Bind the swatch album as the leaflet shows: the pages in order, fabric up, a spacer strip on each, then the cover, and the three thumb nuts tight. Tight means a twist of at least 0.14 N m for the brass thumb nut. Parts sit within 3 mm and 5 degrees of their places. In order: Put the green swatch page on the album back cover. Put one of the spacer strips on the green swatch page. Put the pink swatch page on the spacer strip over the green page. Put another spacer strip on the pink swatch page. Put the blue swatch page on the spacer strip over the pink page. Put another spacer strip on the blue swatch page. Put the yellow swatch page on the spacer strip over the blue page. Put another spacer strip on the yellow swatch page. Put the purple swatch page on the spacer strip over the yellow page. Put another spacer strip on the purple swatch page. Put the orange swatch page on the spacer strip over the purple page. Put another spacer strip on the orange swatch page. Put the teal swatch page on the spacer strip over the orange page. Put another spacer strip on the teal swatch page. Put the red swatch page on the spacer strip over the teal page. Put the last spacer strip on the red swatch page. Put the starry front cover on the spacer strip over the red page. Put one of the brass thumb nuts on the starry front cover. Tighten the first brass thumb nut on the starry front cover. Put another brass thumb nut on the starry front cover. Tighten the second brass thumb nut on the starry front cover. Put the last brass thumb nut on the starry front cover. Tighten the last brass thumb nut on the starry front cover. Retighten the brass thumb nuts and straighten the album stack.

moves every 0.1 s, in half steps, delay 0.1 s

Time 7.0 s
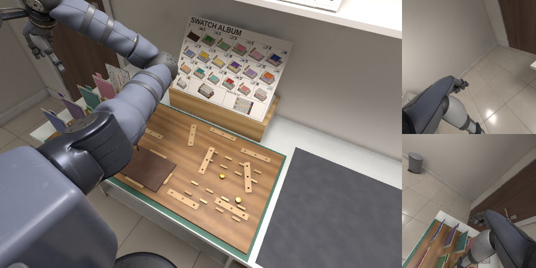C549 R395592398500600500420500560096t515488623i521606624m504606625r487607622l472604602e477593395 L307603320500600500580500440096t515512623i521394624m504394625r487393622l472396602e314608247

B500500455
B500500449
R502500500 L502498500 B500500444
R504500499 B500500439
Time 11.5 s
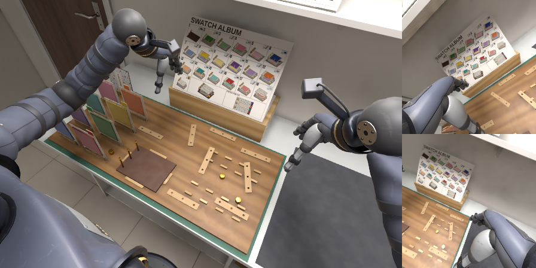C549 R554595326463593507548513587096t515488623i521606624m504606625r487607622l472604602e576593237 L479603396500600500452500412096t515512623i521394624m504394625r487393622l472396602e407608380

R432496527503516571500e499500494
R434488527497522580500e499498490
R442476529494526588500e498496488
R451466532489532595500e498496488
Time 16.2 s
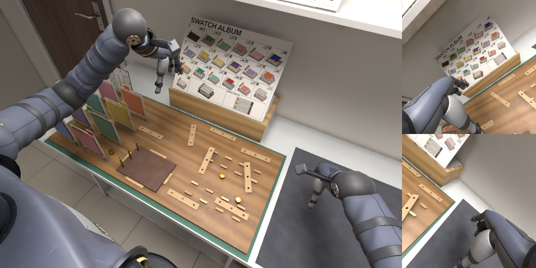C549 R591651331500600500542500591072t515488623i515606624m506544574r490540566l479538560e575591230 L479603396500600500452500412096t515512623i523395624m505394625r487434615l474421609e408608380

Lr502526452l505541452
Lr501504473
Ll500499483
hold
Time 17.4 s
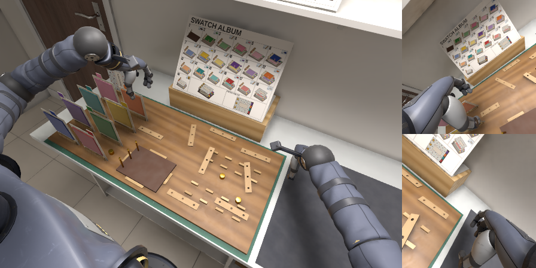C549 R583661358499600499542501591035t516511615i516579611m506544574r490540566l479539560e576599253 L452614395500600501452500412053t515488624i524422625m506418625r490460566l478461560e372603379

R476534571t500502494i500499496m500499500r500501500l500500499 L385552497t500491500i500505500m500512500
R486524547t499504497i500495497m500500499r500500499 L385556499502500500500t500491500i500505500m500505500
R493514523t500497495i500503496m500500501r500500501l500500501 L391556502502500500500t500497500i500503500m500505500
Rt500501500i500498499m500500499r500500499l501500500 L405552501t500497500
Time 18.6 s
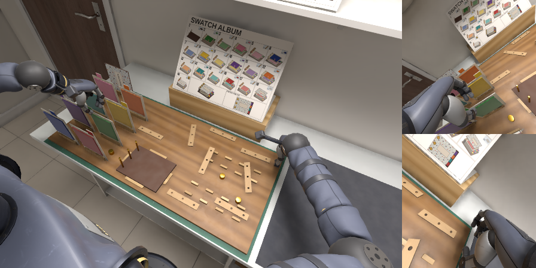C549 R578668372500600500542500591030t516516607i516578607m506543574r490540566l479539559e571605270 L412635395502600502453503412024t515473624i523434625m506433625r490460566l479461560e325580344

L501518504500502502500
L499536504498502502500
L498554502
L498554498
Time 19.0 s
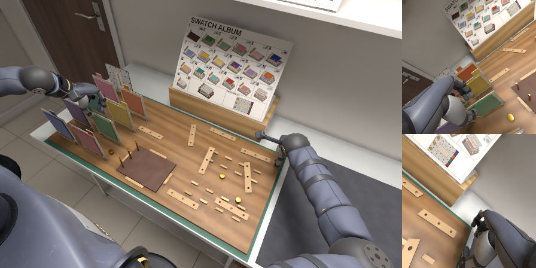C549 R578668372500600500542500591030t516516607i516578607m506543574r490540566l479539559e571605270 L412640396501600501452501412026t515474625i523433625m506433625r490460566l479461560e325582345

L498538498
L500520500
hold
hold
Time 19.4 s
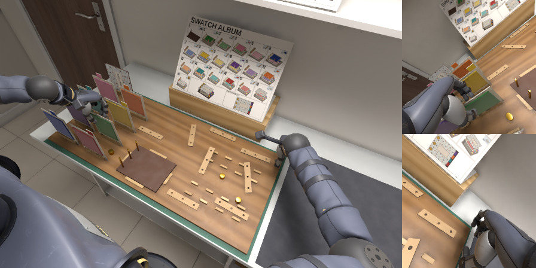C549 R578668372500600500542500591030t516516607i516578607m506543574r490540566l479539559e571605270 L412646396501600502452502412026t515474625i523433625m506433625r490460564l479461560e326584345

hold
L504506497501500506500r500500503
L507502493502500512500r500500504
L513504492506500517500
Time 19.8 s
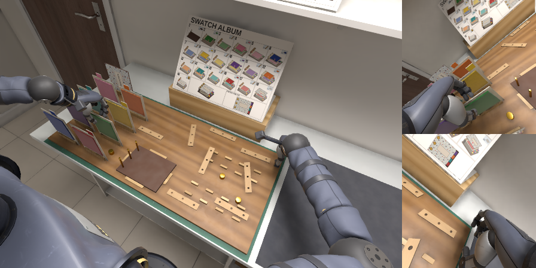C549 R578668372500600500542500591030t516516607i516578607m506543574r490540566l479539559e571605270 L413646396497600503452502412026t515474625i523433625m506433625r490460565l479461560e326585346

L515506492510500517500
L511508493506500513500
L504510497503500508500r500500499
L500508498
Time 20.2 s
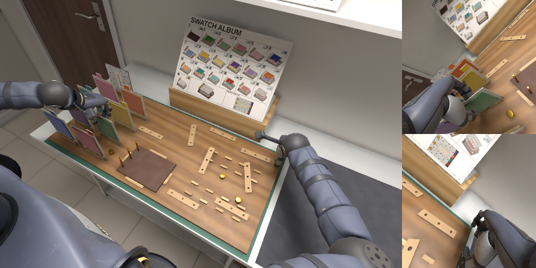C549 R578668372500600500542500591030t516516607i516578607m506543574r490540566l479539559e571605270 L415648395486599508452500412026t515474625i523433625m506433625r490460568l479461560e330593351

L500506500
L500504500
hold
hold
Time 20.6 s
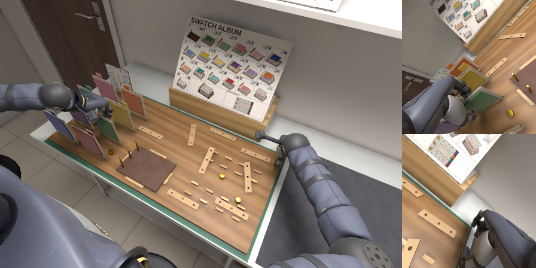C549 R578668372500600500542500591030t516516607i516578607m506543574r490540566l479539559e571605270 L415649395485599508452500412026t515474625i523433625m506433625r490460567l479461560e331594352

hold
L500498500t500494500i500504500m500505500
L500496500
Lt500494500i500504500m500505500
Lt500495500i500504500m500505500
Lt500495500i500504500m500505500
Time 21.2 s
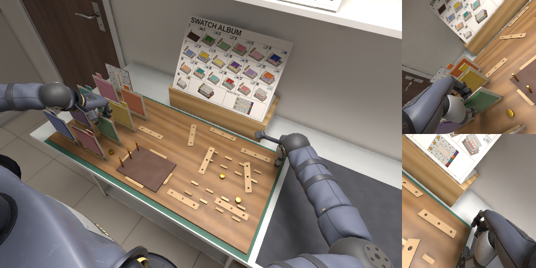C549 R578668372500600500542500591030t516516607i516578607m506543574r490540566l479539559e571605270 L415649395485599508452500412016t515468625i523437625m506438625r490460567l479461560e331594352

Lt500495500i500505500m500505500
Lt500495500i500505500m500505500
Lt500495500i500505500m500503500
Lt500495500i500505500m500499500
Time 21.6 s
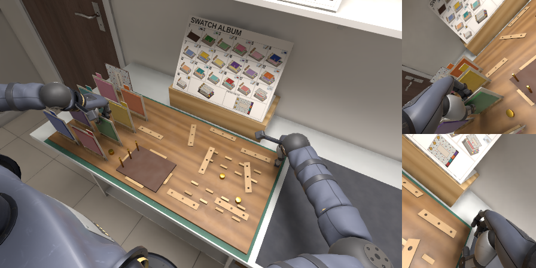C549 R578668372500600500542500591030t516516607i516578607m506543574r490540566l479539559e571605270 L415649395485599508452500412005t515463625i523442625m506443626r490460567l479461560e331594352

Lt500495498i500502499m500503498r500500499
Lt501489496i499505498m500507497r500500497l500500498
Lt502483492i498508496m500510495l501500497
L500498500t502482492i498509496r500500497
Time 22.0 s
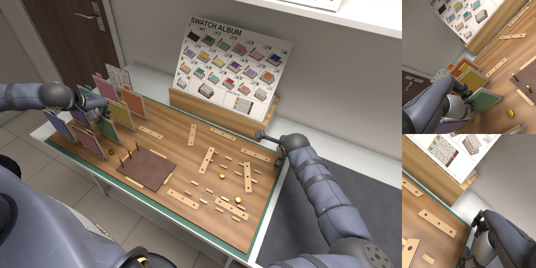C549 R578668372500600500542500591030t516516607i516578607m506543574r490540566l479539559e571605270 L415649395485599508452500412002t515460625i524444626m506444625r490460565l478461559e331594352

L500484498t502482492i498510496m499510495r500500497l501499497
L502468498t502482493m499510496r500500497
L509462495499504506500i498509497r500500497l500500498
L517470492498510514500r500500497l500500498
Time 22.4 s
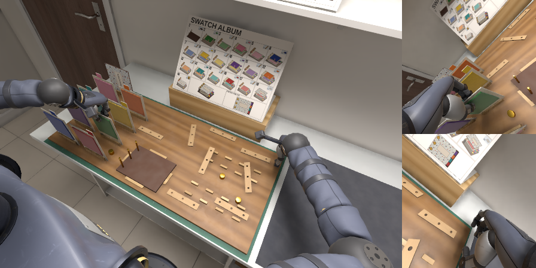C549 R578668372500600500542500591030t516516607i516578607m506543574r490540566l479539559e571605270 L415644394484598508451499413001t515461624i524444625m507445625r490460561l479460555e331594353

L536480487495518526500
L553484481491524535500r500499497l500499498
L564488474490528541500
L566490471490530543500
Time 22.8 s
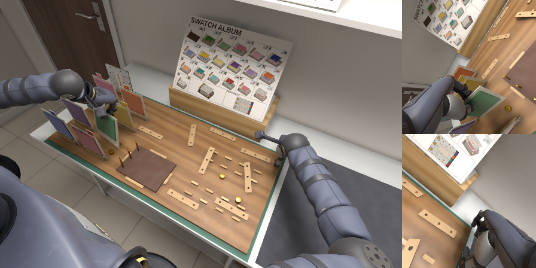C549 R578668372500600500542500591030t516516607i516578607m506543574r490540566l479539559e571605270 L423640391466594507441485421001t515460624i523444625m507445625r490460558l479460553e342604362

L567492469488532545500r500499499l500499498e624512567
L565494468488532545500e621478561
L561496468488530543500e614454552
L559498464488530541500r499499499e607432545
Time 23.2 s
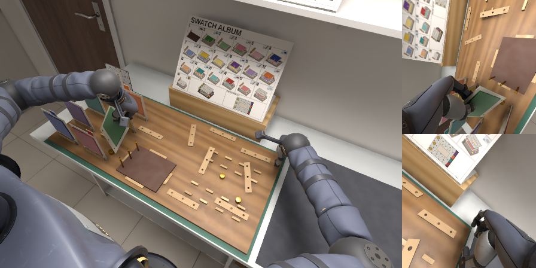C549 R578668372500600500542500591030t516516607i516578607m506543574r490540566l479539559e571605270 L438638384437577511434454441001t515460624i523444625m507445625r490459557l478458551e375605379

L560500462488530541500e608426535
L558506459488530543500e618438520
L556514459486530543500e620450506
L556520457487530541500e616462495
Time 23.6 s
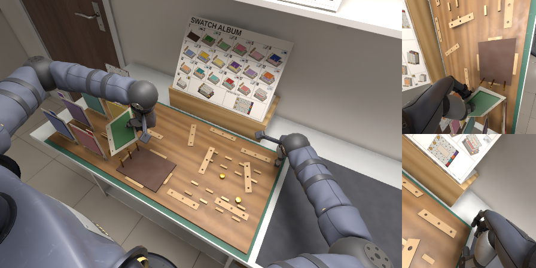C549 R578668372500600500542500591030t516516607i516578607m506543574r490540566l479539559e571605270 L448638377421557521440431459001t515460624i523444625m507445625r490458556l478458551e394593384

L556526455487530539500e617472483
L555532451485530540500e621476472
L556538445485530540500e627474458
L556544443487530539500e626480446
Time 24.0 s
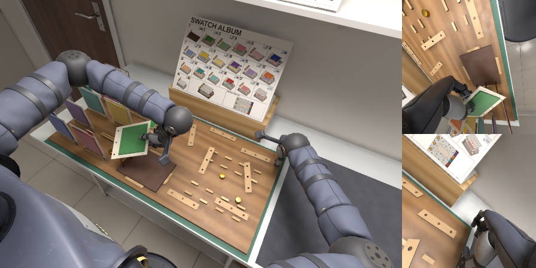C549 R578668372500600500542500591030t516516607i516578607m506543574r490540566l479539559e571605270 L460643367412533535458412479001t515460624i523444625m507445625r490458556l478458551e420586381

L558550441487530539500e611526438
L558554441487532539500e596568432
L552554444488530533500
L545548452490524527500
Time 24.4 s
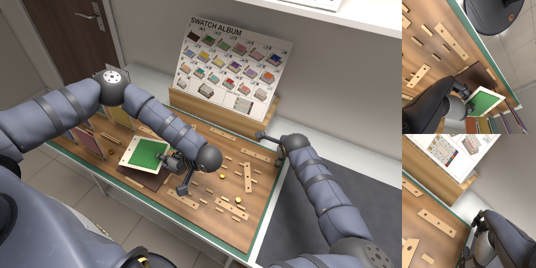C549 R578668372500600500542500591030t516516607i516578607m506543574r490540566l479539559e571605270 L473654356416512552483402496001t516460624i523444625m507445625r490458556l478458551e445591368

L531532468493518519500
L515518480494512511500e526512469
L503512492
L498510500
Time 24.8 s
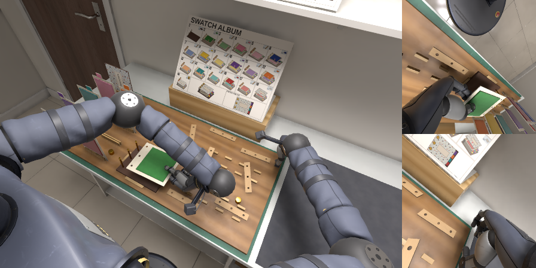C549 R578668372500600500542500591030t516516607i516578607m506543574r490540566l479539559e571605270 L479660350421504562496400502001t516460624i523444625m507445625r490458556l478458551e456599356

L498508502500500500500
L498506500
hold
L500502498
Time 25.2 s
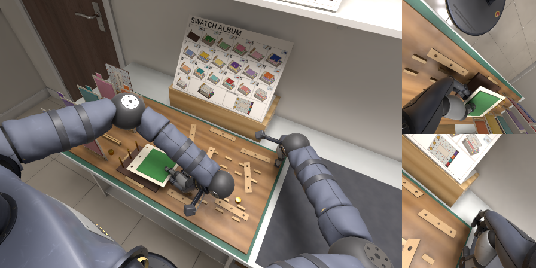C549 R578668372500600500542500591030t516516607i516578607m506543574r490540566l479539559e571605270 L479661350421504562496400502001t516460624i523444625m507445625r490458556l478458551e456600356

L500502500
hold
hold
L496494501
L491488505
